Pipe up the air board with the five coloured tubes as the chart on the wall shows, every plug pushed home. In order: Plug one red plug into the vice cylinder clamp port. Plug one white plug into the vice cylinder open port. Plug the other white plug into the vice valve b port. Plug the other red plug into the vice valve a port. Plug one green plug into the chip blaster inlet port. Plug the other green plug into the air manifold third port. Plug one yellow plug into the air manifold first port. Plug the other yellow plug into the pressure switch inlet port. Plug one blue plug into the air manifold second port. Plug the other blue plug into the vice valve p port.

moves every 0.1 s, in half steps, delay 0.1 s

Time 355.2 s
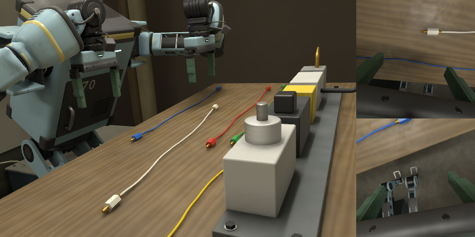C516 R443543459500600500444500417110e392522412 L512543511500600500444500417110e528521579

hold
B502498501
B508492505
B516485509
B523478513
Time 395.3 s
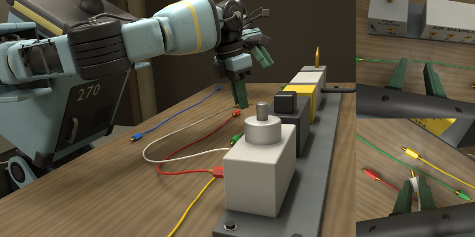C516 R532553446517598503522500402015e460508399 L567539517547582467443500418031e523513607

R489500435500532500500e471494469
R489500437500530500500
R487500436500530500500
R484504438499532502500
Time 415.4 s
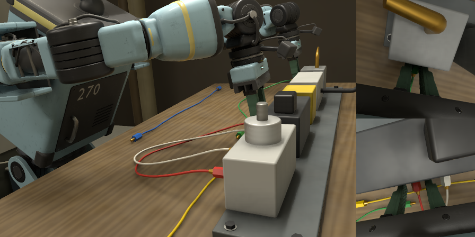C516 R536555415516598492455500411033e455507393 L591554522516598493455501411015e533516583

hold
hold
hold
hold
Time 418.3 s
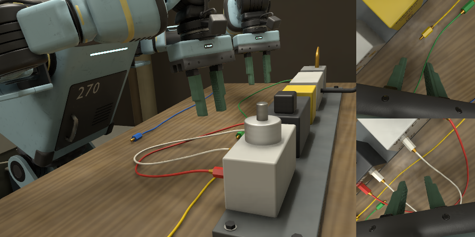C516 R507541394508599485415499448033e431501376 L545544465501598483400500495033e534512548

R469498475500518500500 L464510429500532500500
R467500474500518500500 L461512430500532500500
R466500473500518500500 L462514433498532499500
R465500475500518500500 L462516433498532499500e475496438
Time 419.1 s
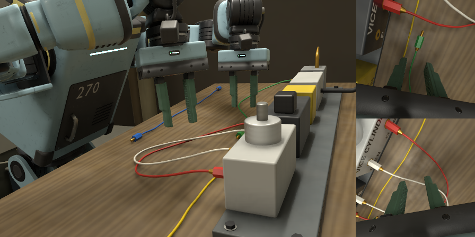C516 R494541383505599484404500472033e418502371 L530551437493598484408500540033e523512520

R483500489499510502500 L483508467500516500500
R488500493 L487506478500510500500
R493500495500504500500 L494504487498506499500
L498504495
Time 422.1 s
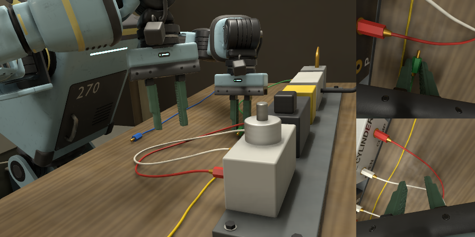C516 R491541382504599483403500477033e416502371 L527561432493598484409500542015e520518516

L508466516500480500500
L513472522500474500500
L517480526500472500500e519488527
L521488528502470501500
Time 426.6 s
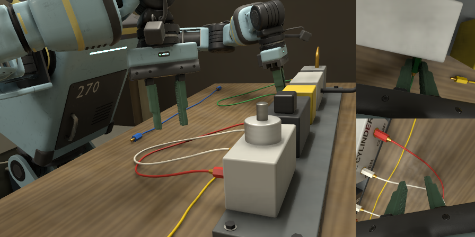C516 R491541382504598483403500477033e416502371 L565554476515599493455500411015e534516552

L509500493
L509500493
L512500492
L512500492
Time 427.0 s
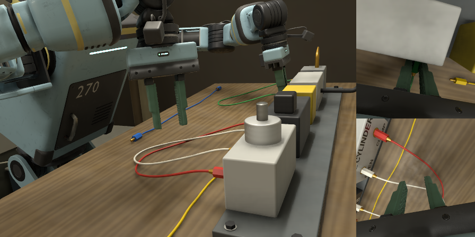C516 R491541382504598483403500477033e416502371 L566554475515599493455500411015e534515550

hold
L507500494
L504500495
L501502498
L499500497
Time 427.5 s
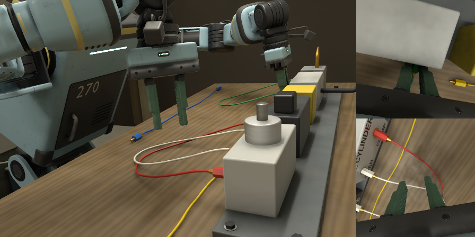C516 R491541382504598483403500477033e416502371 L567554475515599493455500411015e534515550

L498500499
hold
hold
hold
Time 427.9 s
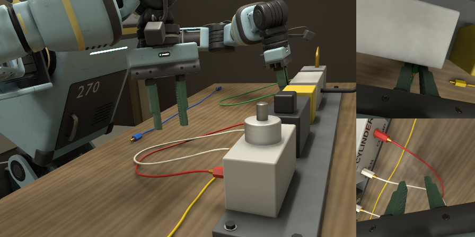C516 R491541382504599483403500477033e416502371 L567554475516598492455500411015e534516551

L496500499500500500518
hold
L498500499
hold
hold
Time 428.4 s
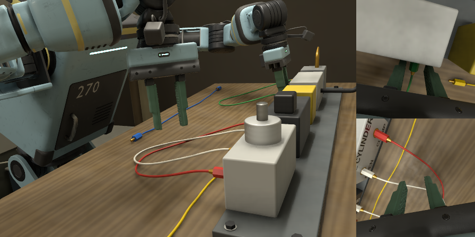C516 R491541382504599483403500477033e416502371 L566554475516598492455500411033e534516551

hold
L499494502
L497488503
L493476501500496500500
L488468502500494500500
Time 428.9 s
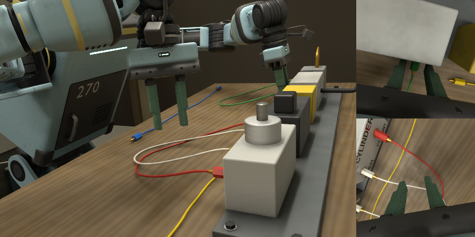C516 R491541382504599483403500477033e416502371 L566552475516598492455500411033e534515551

L483466504500488500500
L483472506500480500500
L481482499500474500500e500486496
L478492489500472500500
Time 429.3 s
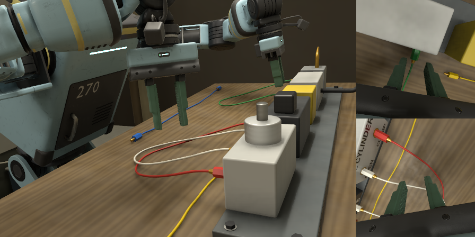C516 R491541382504599483403500477033e416502371 L563545476517598494466500406033e534512551

L477498487500470500500
L478498485500468500500
L477498482500468500500e496486477
L478498480500468500500e496476479
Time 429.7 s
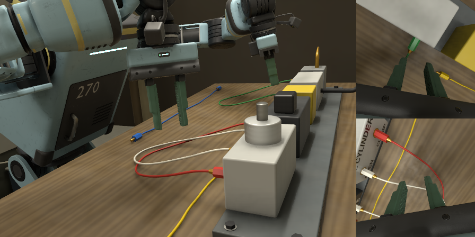C516 R491541382504599483403500477033e416502371 L558545473518598498488500401033e534510546

L480496481500468500500
L480498479500470500500
L480500479500470500500e492486473
L480500479500468500500e491476475
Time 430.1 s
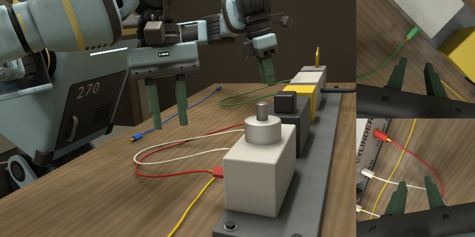C516 R491541382504599483403500477033e416502371 L553544468518598502512500401033e532507541

L482498480500468500500
L483502482500470500500
L486500481500470500500
L488502482500468500500e490486477
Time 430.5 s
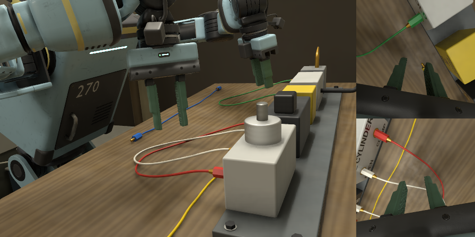C516 R491541382504599483403500477033e416502371 L550544464517598507535500406033e530505535

L488504482500468500500e489476478
L487504484500470500500
L488504482500470500500
L490508483500468500500
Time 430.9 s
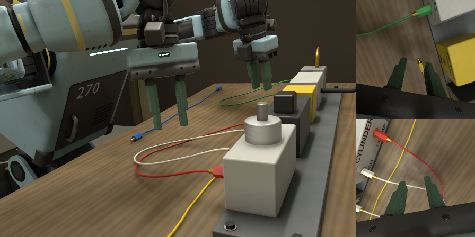C516 R491541382504599483403500477033e416502371 L547545460515598511556500417033e528502530

L490512483500468500500
L490512483498470499500
L491514485498470499500
L491514485500470500500
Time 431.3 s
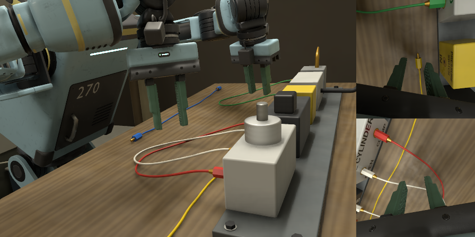C516 R491541382504599483403500477033e416502371 L545547457512598513572500431033e526504526

L492514488500472500500
L494512489500476500500
L495512491500482500500e494500489
L494510493500486500500
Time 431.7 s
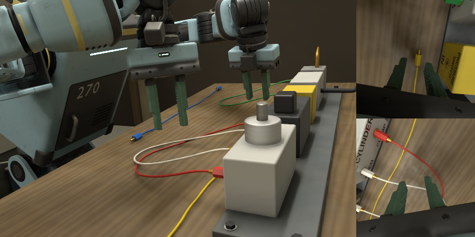C516 R491541382504599483403500477033e416503371 L543550454509598515586500449033e524505521

L497506497500490500500
L499504497500494500500
hold
hold
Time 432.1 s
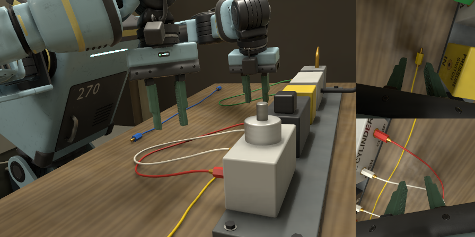C516 R491541382504599483403500477033e416503371 L543552453508598516589500455033e523506520

hold
L500504500498500499511
L500508500
L500516500
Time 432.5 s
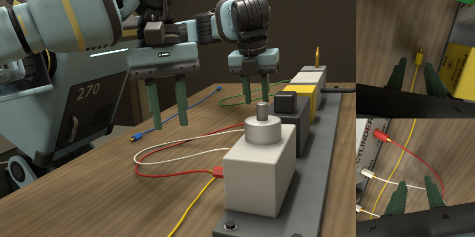C516 R491541382504599483403500477033e416503371 L543553453508598515589500454044e523506520

L502522501
L502526501
L500526500
L501526498
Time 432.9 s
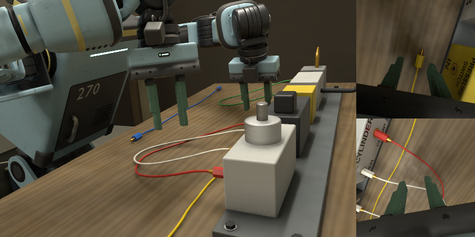C516 R491541382504599483403500477033e416503371 L543558453508598516589500455044e524509521

L501524498
L500526500
L500524500
L500518500
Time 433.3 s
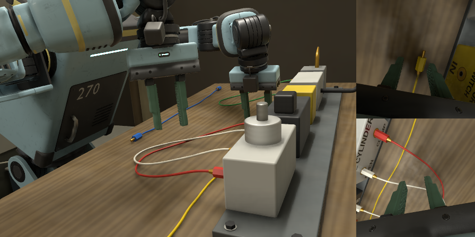C516 R491541382504599483403500477033e416503371 L543563453508598516589500455044e524512521

L500512500
hold
L500502500
hold
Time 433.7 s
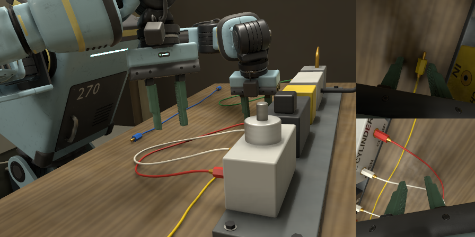C516 R491541382504599483403500477033e416503371 L543565453508598516589500455044e524513521

hold
L500500500500498500460
L500500500500498500460
L500500500499500502460
L500500500499500502471
L500500500500500500500
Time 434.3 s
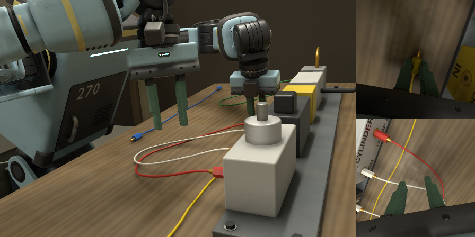C516 R491541382504599483403500477033e416503371 L543565453507599515589500455015e524513521

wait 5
R502500501 L500498500
R503500503 L499492502
R506500507500504500500 L500484504
R509500510500506500500 L500478506
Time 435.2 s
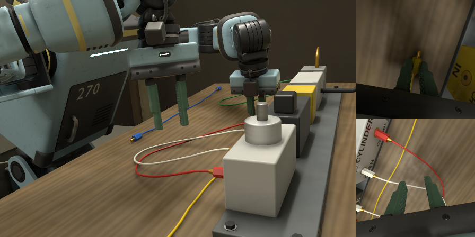C516 R491541382504599483403500477033e417503371 L543564453508598515589500455015e524513521

R512500513500506500500 L501472509
R513500516500508500500 L502466516502500501500e506476513
R513500520500510500500 L507462526
R516500524500512500500 L511462537
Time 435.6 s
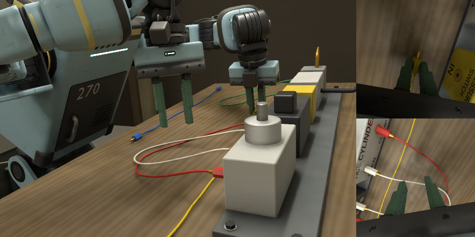C516 R494541385503599483401500483033e421502372 L543557456508598516589500455015e526508524

R518500525500512500500 L517468550e522480548
R520498525500514500500 L520470558e522468557
R522500526500514500500 L521478560
R523502529500514500500 L523486561
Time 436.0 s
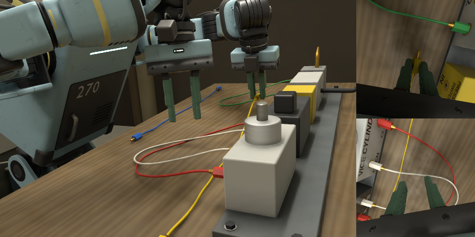C516 R498541391501599483400500493033e427501374 L547550467508598516589500455015e530503536

R523502529500514500500 L525492562e517488561
R523502529500514500500 L525496562e514474562
R521502528500512500500e528488516 L525496562500502500500
R519500527500512500500e524472516 L524498564
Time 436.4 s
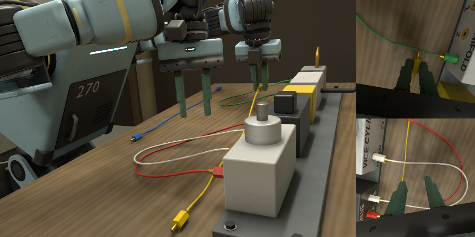C516 R503541396499599483400500502033e432501377 L551549479508598516589500455015e533500546

R523494529501512498500 L527492561e507500559
R520510530500512500500 L526506564502502501500
R521502528500512500500 L531498562
R519504527500512500500 L529500561502504501500
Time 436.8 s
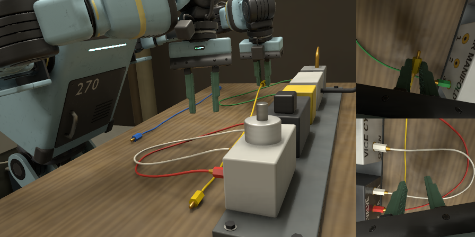C516 R508541403498599483401500512033e440497382 L558548494508598516588500453015e535500562

R521500528500512500500 L530498560500504500500
R523500529500512500500 L530498560500504500500
R521500528500512500500 L529498561
R519502527500510500500 L528500563500504500500e494496552
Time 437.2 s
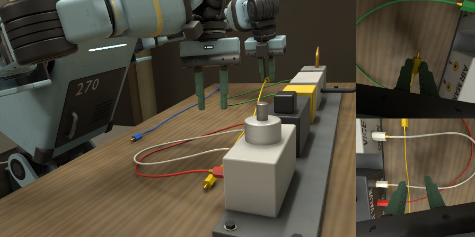C516 R512542409496599483402500522033e446497386 L564548507508598516587500451015e534501573

R519502527500510500500e524498520 L529500561500504500500
R518502529500510500500 L530500560500504500500
R520502530501510498500 L531498558500504500500
R518512529500508500500 L527504561502506501500
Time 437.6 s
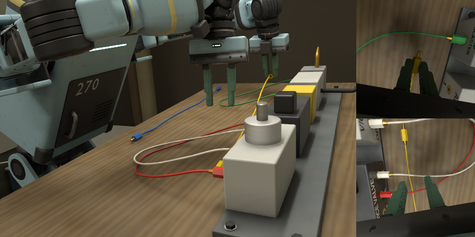C516 R516542415495599484404499529033e451497391 L570548521509598515586500449015e532500583

R518506529500508500500 L530498560501506498500
R518508529500510500500 L527500561500506500500
R519510527500508500500 L527500561500508500500
R519512527500508500500 L529500561500510500500
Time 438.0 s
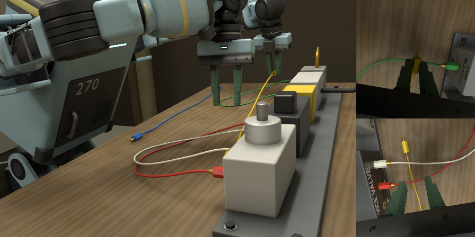C516 R520544421493599484406499535033e455498394 L576548532509598515584500445015e530501590

R519512527500508500500 L528500563500512500500
R519512527500508500500 L529502561500512500500
R518510525500506500500 L529502557501512498500
R515510521500506500500e514498519 L527502550501510498500
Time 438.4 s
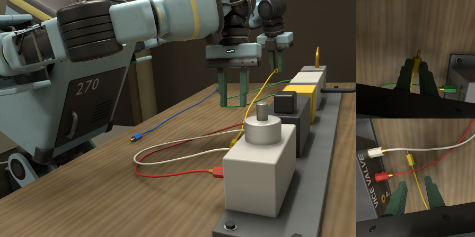C516 R525547427492598485409499541033e461500401 L583548547511598514578500437015e527503599

R512510518 L523500544500510500500e493502519
R510508517499504497500 L519500538500510500500
R509502515 L516496530500508500500
R506510511500502500500 L512506524502506501500
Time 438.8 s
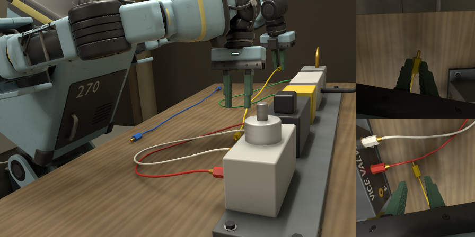C516 R527548431492599485410500544033e463499404 L587548555512598513573500432015e525503602

R505506509 L507502514500504500500
L503502508
R502500501
hold
